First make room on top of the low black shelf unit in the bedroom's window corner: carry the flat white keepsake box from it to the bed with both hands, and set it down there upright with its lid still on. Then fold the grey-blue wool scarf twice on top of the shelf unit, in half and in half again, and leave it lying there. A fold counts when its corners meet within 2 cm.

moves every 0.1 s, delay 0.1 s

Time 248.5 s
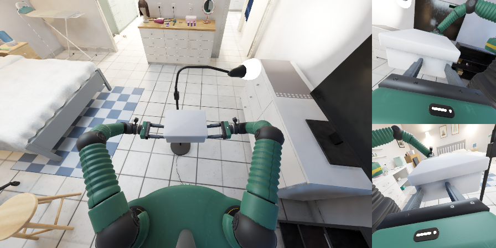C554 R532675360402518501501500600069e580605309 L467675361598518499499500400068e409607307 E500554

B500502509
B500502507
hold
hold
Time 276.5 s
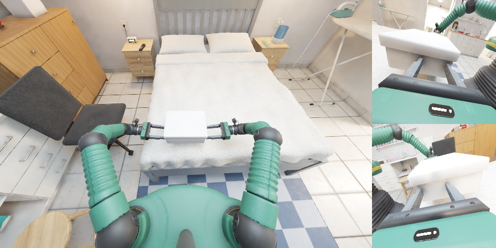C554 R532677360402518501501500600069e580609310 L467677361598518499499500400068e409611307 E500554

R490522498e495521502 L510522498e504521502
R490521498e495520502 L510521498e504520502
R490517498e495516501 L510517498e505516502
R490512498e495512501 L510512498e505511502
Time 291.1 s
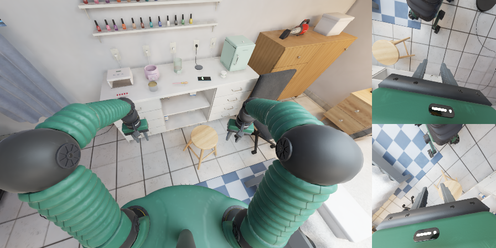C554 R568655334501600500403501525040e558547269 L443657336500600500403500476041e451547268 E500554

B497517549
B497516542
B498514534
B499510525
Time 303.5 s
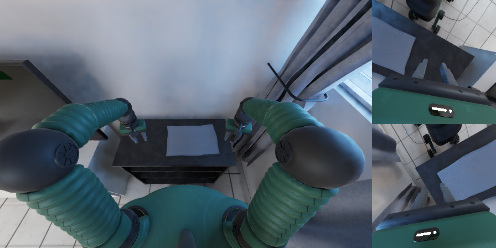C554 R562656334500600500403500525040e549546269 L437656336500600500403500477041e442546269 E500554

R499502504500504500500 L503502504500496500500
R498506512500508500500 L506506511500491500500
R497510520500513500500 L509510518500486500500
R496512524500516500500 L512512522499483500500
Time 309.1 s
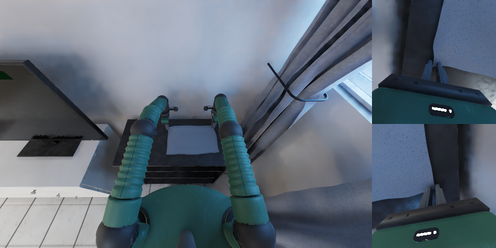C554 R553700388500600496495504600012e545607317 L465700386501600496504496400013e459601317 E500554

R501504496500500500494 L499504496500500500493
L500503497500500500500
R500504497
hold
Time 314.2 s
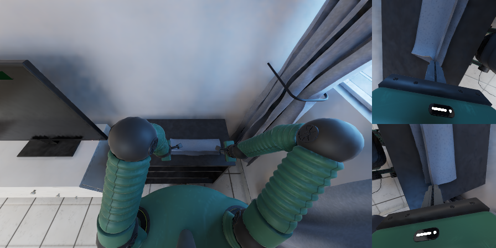C554 R560694333499592539497461592004e573558282 L471694336499592539504539408002e471557283 E500554

hold
L499499499
hold
hold
hold
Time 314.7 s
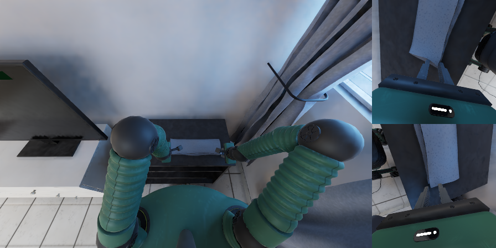C554 R560696332499592539497461592028e575559282 L472696335499592539504539408027e472558285 E500554

R501492496495500500500 L500492497495500500500
R501485494491500500505 L499484495491501500505
R498480494489500499500 L498480494490501499500
R495479495489500499500 L497480493489501499500
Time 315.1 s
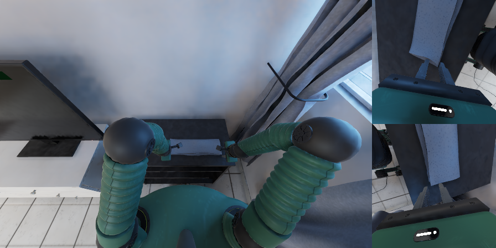C554 R561692330499595531497469595033e568556281 L471691333499595532503532405032e470555282 E500554

R493477497490500500500 L497480494489501500500
R486481498491496498500 L490481495490501500500
R475487500492489495504e462500497 L481482494492501500503
R466492503494484494500e468502499 L473486495495500500500
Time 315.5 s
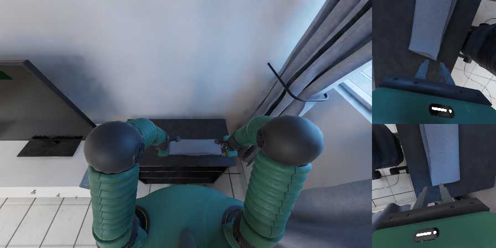C554 R556684330499598518491482598037e546551278 L468683331500599517502517401035e467551277 E500554

R462496505496483494500e471504501 L471489496497500500500
R461498506497483494500e473505501 L471491496498500500500
R462498506498482495500e476506501 L471491496498500500500
R473498504499487497500e486504501 L480493497
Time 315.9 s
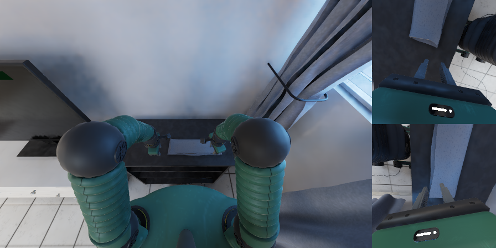C554 R539683333505599512462491592037e531553278 L455679330500599512501512401035e458548274 E500554

Re499502502 L492496499
R498499499500499500503e507500502 L498498499
R488498502499494499500e500502502 L492496498499500501500
R474498504498487497500e490505504 L481493497498500500500
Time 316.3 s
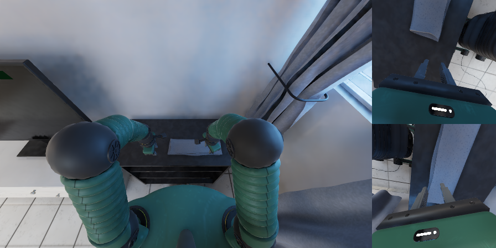C554 R535683333505599512457492590040e531553278 L452678329500599512501512401035e457548274 E500554

R476498503498489497500e493504504 L481494498
R488498501e503502504
R497499500500498500500e507501504 L498498498500500501503
R488498502499493499500e499503504 L491494497499500501500
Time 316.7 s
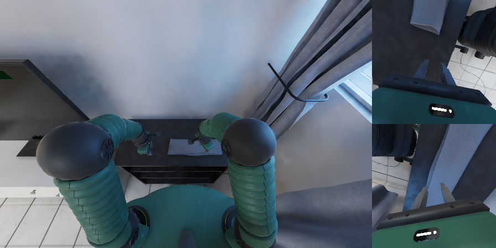C554 R528683335508599510446496584040e530554279 L447676329500599510501510401035e455548273 E500554

R472498504498487498503e489507506 L480491497
R462498506497483496500e487509509 L472491497498500500500
R460498506497482496500e491511512 L470491496
R462498506496482496500e493512513 L470491497498501500500
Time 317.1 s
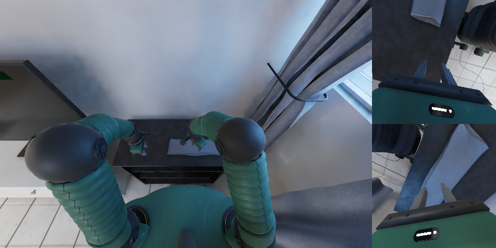C554 R515683337510599508430501571043e526556282 L437674328500600508501508400038e452547272 E500554

R463498506496482497503e492514514 L472490496498501500500
R463498506496482497500e491516515 L473490496498500500503
R463498506496482497500e491518516 L472490496498500500500
R463498506496482497500e490519516 L472491496498500500500
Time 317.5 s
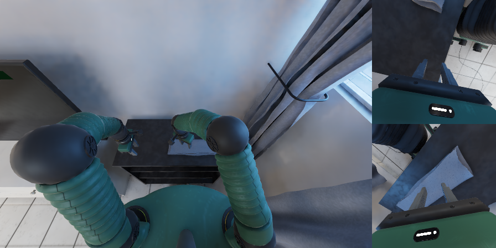C554 R497682341514599504412511547046e522564289 L423669327500600505500505400041e447547272 E500554

R462498506496482498503e490522517 L472491496498500501500
R462498506496482498500e489525517 L472490497498500501500
R464498506496483498500e488528517 L473490496498500500500
R465498506495483498500e488531518 L474490496498500500503
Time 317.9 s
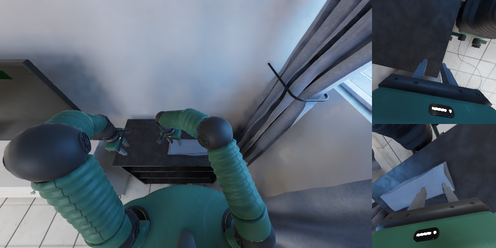C554 R481682344517598502404517521049e518574296 L411666326500600502500502400041e444548273 E500554

R467498505495484498500e488534517 L475491496498500500500
R474498504497487498500e489530513 L480493497
R482499503498491499500e492523508 L487495498499500501500
R491499501e496513504 L494496498
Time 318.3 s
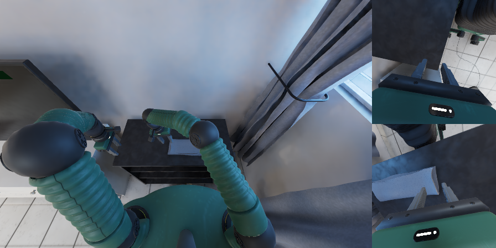C554 R470682346520598500402520502049e514585301 L403664325501600500500500400044e442549274 E500554

hold
hold
hold
L501498499
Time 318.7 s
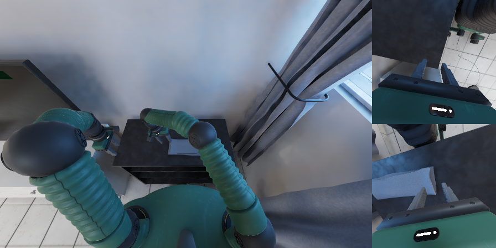C554 R468682347520598500402520500049e513587302 L402663325500600500500500400044e441549275 E500554

hold
hold
L502498499
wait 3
R505504496
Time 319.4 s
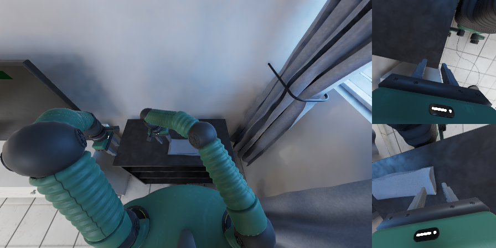C554 R468682347520598500402520500049e513587302 L402663325500600500500500400044e441549275 E500554

R511512492
R515518490
R516521490500501500500
R511521492
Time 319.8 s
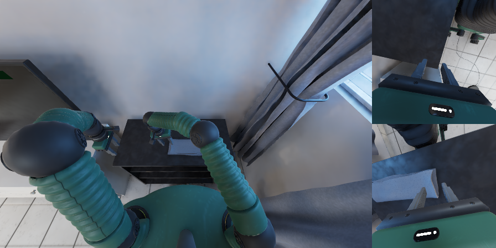C554 R472687344520598500402520500049e515586302 L402663325500600500500500400044e441549275 E500554

R506519495
R503516498
R502513499
R501506499 L501498499
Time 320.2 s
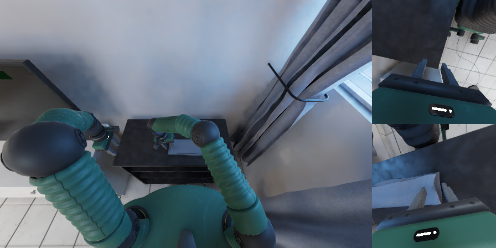C554 R475696342520598499402520501049e515589304 L402663325500600500500500400044e441549275 E500554

hold
hold
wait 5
R502499499
R502501499
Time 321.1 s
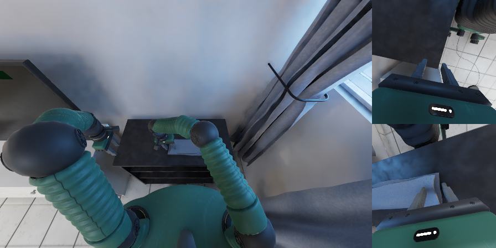C554 R475698342520598499402520501049e515589304 L402663325500600500500500400044e441549275 E500554

R502503499
R502503499
R502502499501500501494
R504500499
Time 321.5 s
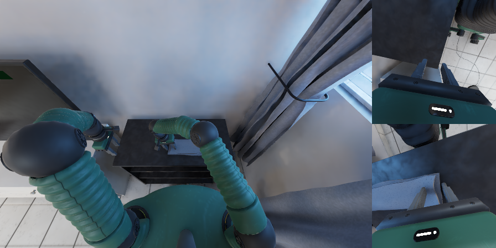C554 R475699342520598500402520501048e516589304 L402663325500600500500500400044e441549275 E500554

R506500499500500500490
R507500500500500499490
R507500500500500500490
R507501499500500500490
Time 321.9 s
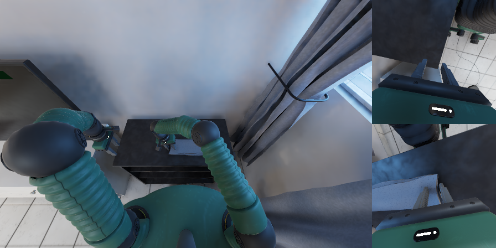C554 R477699342520598500402520501033e516588304 L402663325500600500500500400044e441549275 E500554

R507501499500500500490
R507500499500500500492
R508501499500500500490
R507501499500500500490
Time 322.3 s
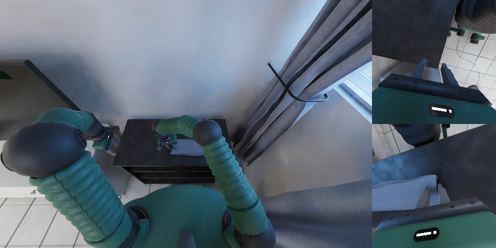C554 R479699342519598500402519501025e518587304 L402663325500600500500500400044e441549275 E500554

R506501500
hold
R503502499
R502502499500500499491
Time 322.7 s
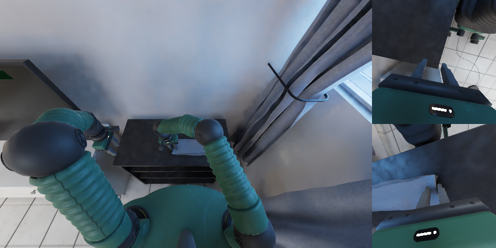C554 R480699342519598500402519501018e519586305 L402663325500600500500500400044e441549275 E500554

R502502499500500499491
R503503499499500500492
R503504498499500500493
R503504498500500500494
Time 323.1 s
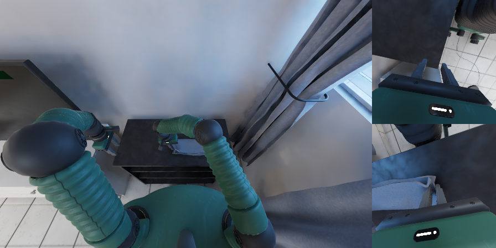C554 R480699343520598500402520501013e518587305 L402663325500600500500500400044e441549275 E500554

R503503498500501500494
R503503498500501501494
hold
hold
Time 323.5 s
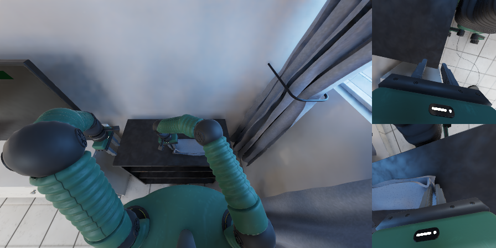C554 R480699343520598500402520501012e519586305 L402663325500600500500500400044e441549275 E500554

R507493499500500502500
R513487499499500504500
R517482499499500505500
R516478499499500506500
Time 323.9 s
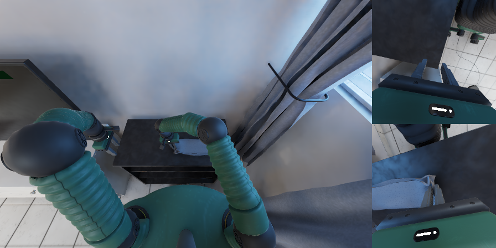C554 R484695342516599500401516501006e525580304 L402663325500600500500500400044e442549275 E500554

R513478500500501505500
R510482499500501504500
R506489498500500502490
R503495499
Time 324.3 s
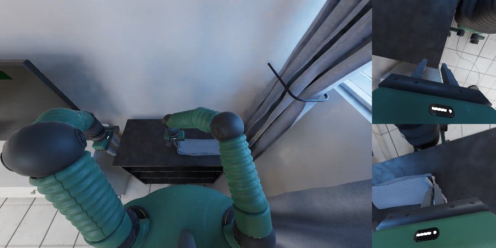C554 R488687342509600500400509502005e531573301 L402663325500600500500500400044e441549275 E500554

hold
hold
hold
hold
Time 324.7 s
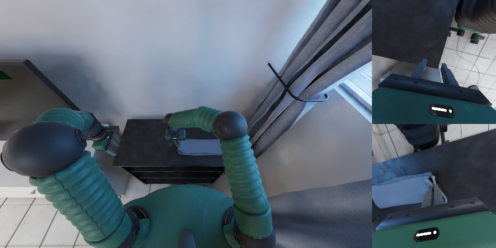C554 R488687342509600500400509502005e531573301 L402663325500600500500500400044e441549275 E500554

R508490499500500504500
R516481499500500508500
R524471499500501512500
R529466499499501515500
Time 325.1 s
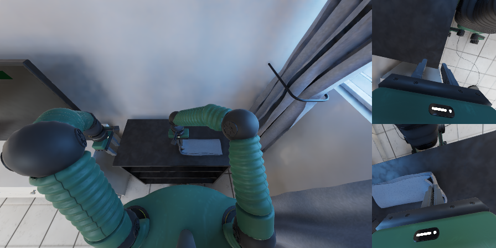C554 R493682342502600500400502502005e537569299 L402663325500600500500500400044e441549274 E500554

R533466499499500517500
R535469499499500518500e559486480
R538475500499500519500
R540481500499500520500
